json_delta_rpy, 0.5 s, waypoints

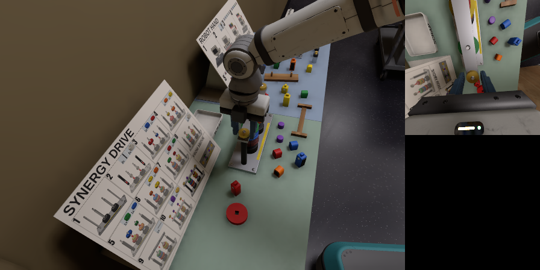R 609 -241 155, 0 0 -100, -94 35 0, 37. Camera 621 206 638, 15 -66 -73, -99 -9 -12

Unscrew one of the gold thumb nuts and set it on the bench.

{"arm": {"position": {"x": 0.1, "y": 0.5, "z": -0.1}, "rotation": {"roll": -0.2, "pitch": -0.4, "yaw": -61.3}}}
